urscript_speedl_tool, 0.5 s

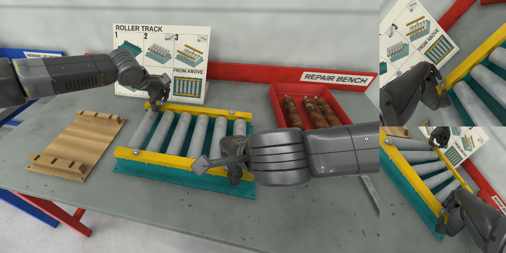R 83 397 244, 0 100 0, -14 0 99, 17, tips 16 24 107, 17 70 108, 6 43 74, -10 40 66, -21 40 59. L -114 398 514, 0 100 0, -39 0 -92, 17, tips 17 -24 106, 17 -69 108, 6 -44 74, -10 -40 66, -22 -40 59. Base. Camera 465, -2 70 71, 100 3 0

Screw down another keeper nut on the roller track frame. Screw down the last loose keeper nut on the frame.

speedl(in_tool([-0.001, 0.001, 0.000, 0.00, -0.01, -1.44]), a=5) # right
rq_move(210) # right
set_thumb([0.000, 0.000, 0.000]) # right
set_index([0.000, 0.000, 0.000]) # right
set_middle([0.000, 0.000, 0.000]) # right
set_ring([0.000, 0.000, 0.000]) # right
set_little([0.000, 0.000, 0.000]) # right
speedl(in_tool([0.003, 0.004, -0.001, 0.01, 0.00, -1.44]), a=5) # left
rq_move(209) # left
set_thumb([0.000, 0.000, 0.000]) # left
set_index([0.000, 0.000, 0.000]) # left
set_middle([0.000, 0.000, 0.000]) # left
set_ring([0.000, 0.000, 0.000]) # left
set_little([0.002, 0.002, 0.001]) # left
set_base([0.000, 0.000, 0.000])
